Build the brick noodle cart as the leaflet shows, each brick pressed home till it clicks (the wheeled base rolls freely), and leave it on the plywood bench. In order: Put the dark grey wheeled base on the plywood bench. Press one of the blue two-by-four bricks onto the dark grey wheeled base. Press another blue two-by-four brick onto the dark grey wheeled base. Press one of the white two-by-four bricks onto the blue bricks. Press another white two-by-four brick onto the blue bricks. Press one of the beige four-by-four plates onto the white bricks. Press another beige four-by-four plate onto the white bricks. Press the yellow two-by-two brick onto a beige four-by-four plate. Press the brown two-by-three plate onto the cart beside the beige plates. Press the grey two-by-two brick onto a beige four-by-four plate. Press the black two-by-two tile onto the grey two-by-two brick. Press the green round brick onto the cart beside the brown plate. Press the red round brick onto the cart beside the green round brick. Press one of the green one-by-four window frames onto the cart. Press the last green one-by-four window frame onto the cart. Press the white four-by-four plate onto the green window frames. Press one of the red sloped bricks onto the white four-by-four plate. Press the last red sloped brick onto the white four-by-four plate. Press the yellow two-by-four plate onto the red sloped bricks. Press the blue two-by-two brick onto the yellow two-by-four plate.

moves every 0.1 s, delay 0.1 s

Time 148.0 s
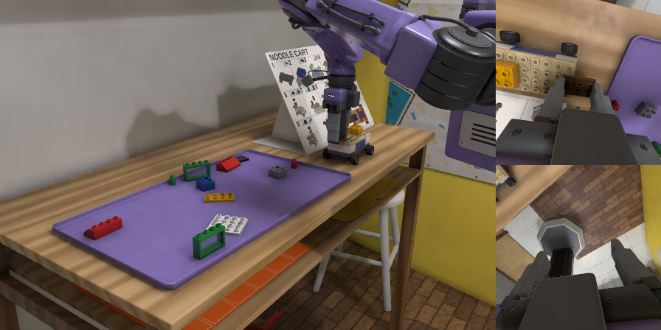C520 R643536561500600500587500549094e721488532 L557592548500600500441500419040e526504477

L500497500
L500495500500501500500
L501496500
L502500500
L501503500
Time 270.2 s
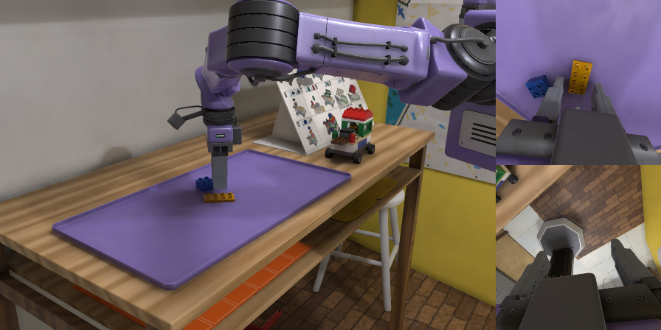C520 R643536561500600500587500549094e721488532 L484599488499600500512500401044e503517411

L499507499
L499514497
L499518497
L499516498
L499512499
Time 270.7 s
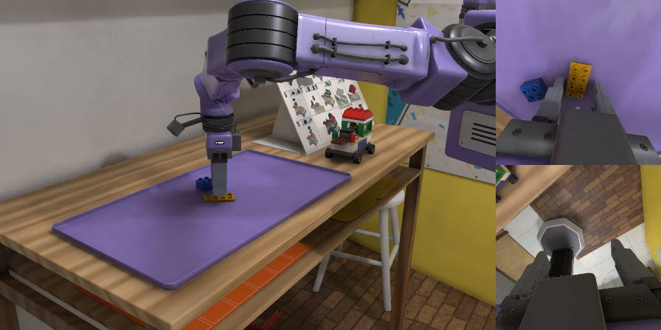C520 R643536561500600500587500549094e721488532 L484603487500600500512500401044e503517412

L499507499
L500504500
L500501500500500500460
L500500500500500500460
L500500500500500500468
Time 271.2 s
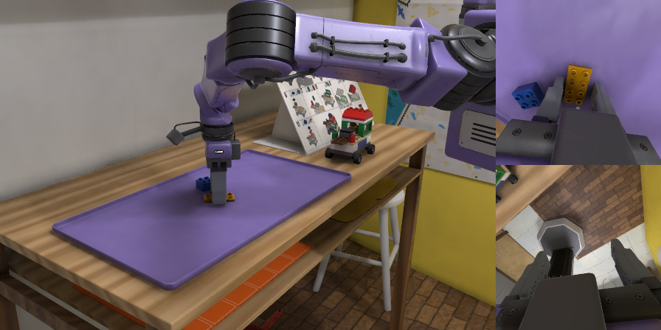C520 R643536561500600500587500549094e721488532 L484607487500600500512500401032e503518413

hold
L500498500
L500487500
L503473502
L515462512500503500500
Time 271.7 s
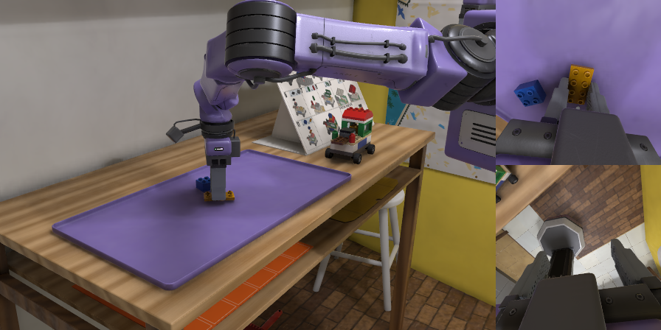C520 R643536561500600500587500549094e721488532 L484604487500600500512500401030e503518412

L530459525500507500500
L543467539500511500500e500472531
L551478548500512500500e501470545
L554486551500512499500e504472552
L554487551500512499500e507475553
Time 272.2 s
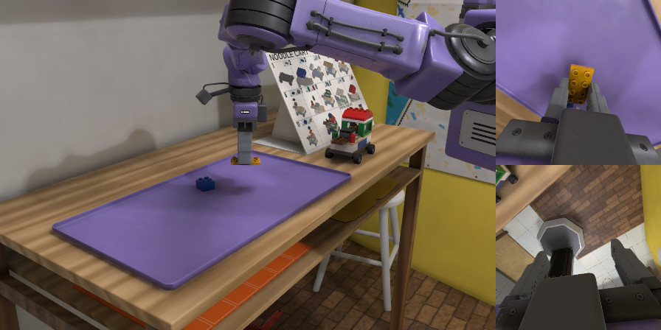C520 R643536561500600500587500549094e721488532 L500589502499600500498500400030e503508420

L553485550500512499500e511479554
L553484551501513499500e515481554
L554484552501513499500e519485554
L554485552501513499500e522489554
L555485552501512500500e525492553
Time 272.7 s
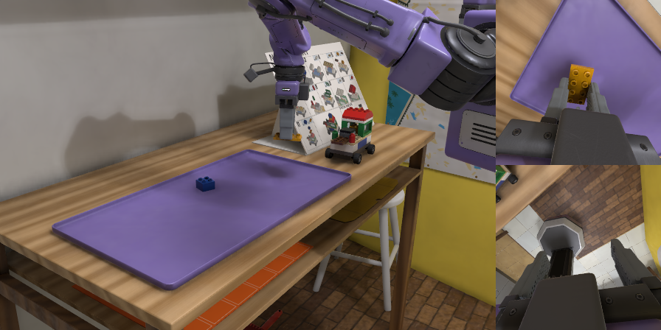C520 R643536561500600500587500549094e721488532 L525582525499600500478499402030e509498446

L555485551501512500500e529495552
L556484551501512500500e532498551
L555484551501513499500
L554484551501513499500
L552486550501512499500
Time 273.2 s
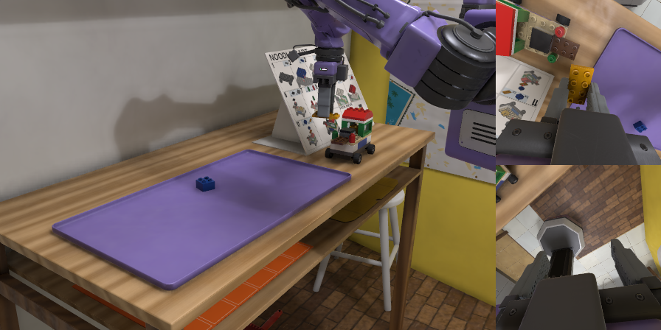C520 R643536561500600500587500549094e721488532 L550575548499600499459499409030e524496470

L553488551501512500500
L551493550501512500500
L540504538501509500500
L525513524e524522520
L510513511502502500500
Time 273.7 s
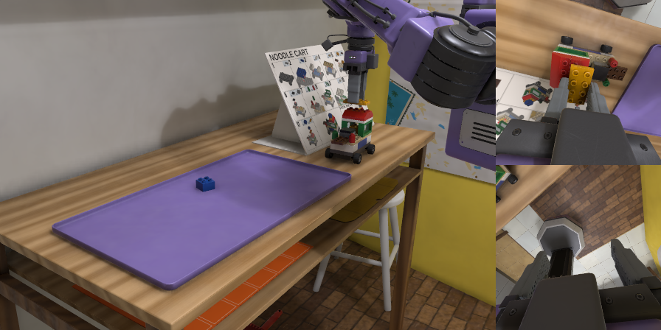C520 R643536561500600500587500549094e721488532 L573572568499600499444499417030e546502490

hold
hold
hold
hold
hold
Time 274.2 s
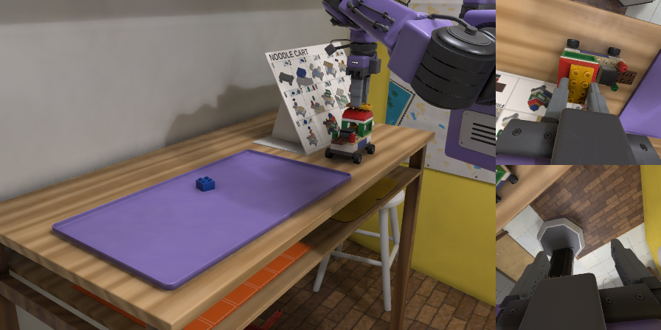C520 R643536561500600500587500549094e721488532 L574575570500600501443500418030e548505492

hold
L499500500
L499500500
L499500500
hold
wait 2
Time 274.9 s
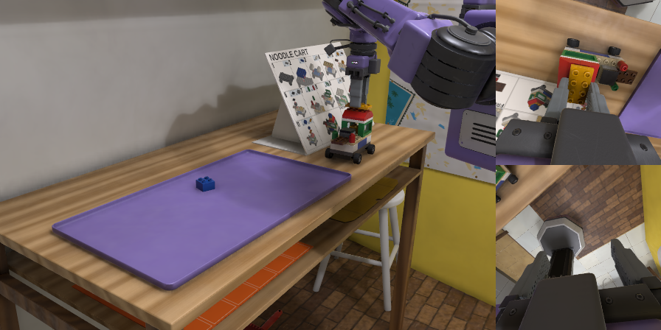C520 R643536561500600500587500549094e721488532 L574575570499600501443500418030e548505492

L500500501
L500500502499500499500
L500502503
L500504502
L500505501
L500504499
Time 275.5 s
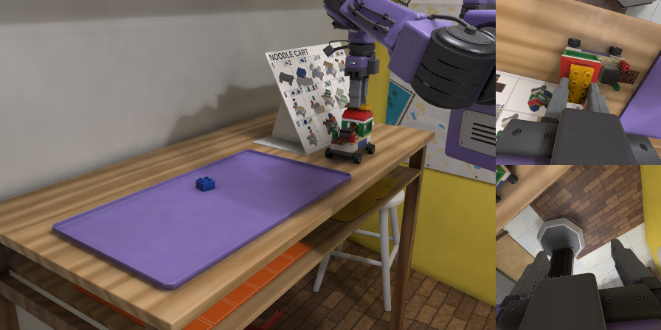C520 R643536561500600500587500549094e721488532 L574576571500600500443500418030e549507493

L501502499
L502502499
hold
L500501500
L499501500
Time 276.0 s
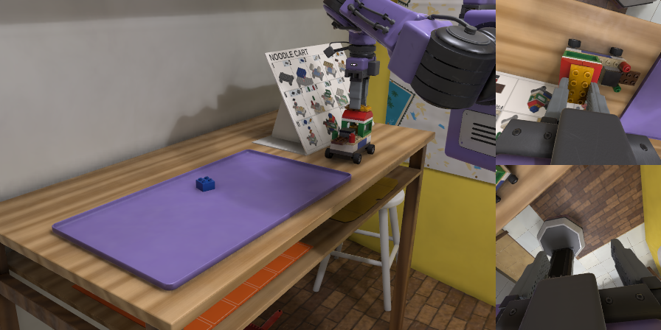C520 R643536561500600500587500549094e721488532 L574576571500600500443500418030e549507493

L498501500
L498501501
hold
hold
hold
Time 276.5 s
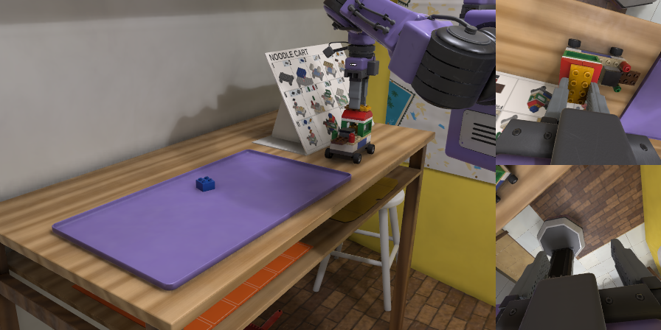C520 R643536561500600500587500549094e721488532 L573576571501600500443500418030e549507493

hold
L499503500
L500505500
L500510500
L499514500499500500500
L499515499
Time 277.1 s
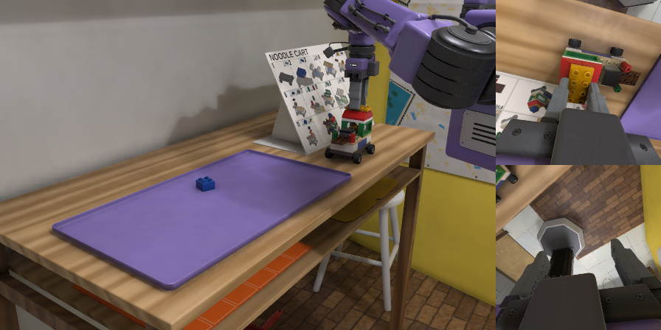C520 R643535561500600500587500549094e721488532 L574576571500600500443500418030e549507493

hold
hold
hold
L500505501
L499499501500500500500
